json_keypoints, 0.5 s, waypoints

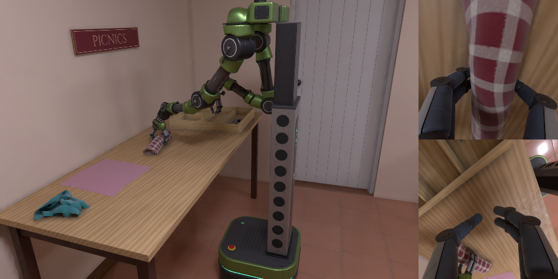R 379 -267 183, 1 0 -100, -88 47 -1, 19, tips 0 -19 146, 12 17 147, -12 18 147. L 676 -30 23, -1 0 -100, 100 7 -1, 48, tips 0 41 144, 12 -25 147, -12 -24 147. Base. Camera -307 1659 726, 33 -88 -34, -94 -34 -3
{"right": {"points": [377.9, -266.6, 302.9, 396.1, -275.8, 183.0, 361.7, -257.3, 182.7], "thumb": [0.0, -18.7, 146.0], "index": [11.5, 17.4, 146.6], "middle": [-11.5, 17.5, 146.7]}, "left": {"points": [676.7, -29.5, 142.8, 709.8, -27.2, 22.6, 642.1, -32.2, 23.0], "thumb": [0.0, 40.7, 144.5], "index": [11.5, -24.8, 146.7], "middle": [-11.5, -23.8, 146.7]}, "base": [0.0, 0.0, 0.000]}

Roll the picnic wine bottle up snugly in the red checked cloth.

{"right": {"points": [377.2, -266.7, 303.0, 395.7, -276.0, 183.2, 361.0, -257.3, 182.9], "thumb": [0.0, -18.6, 146.0], "middle": [-11.5, 17.6, 146.7]}, "left": {"points": [676.7, -29.9, 146.0, 702.0, -28.2, 25.9, 650.4, -32.0, 26.2], "thumb": [0.0, 14.5, 138.9], "index": [11.5, -1.7, 138.6], "middle": [-11.5, -1.8, 138.7]}, "base": [-0.1, -0.2, 0.000]}
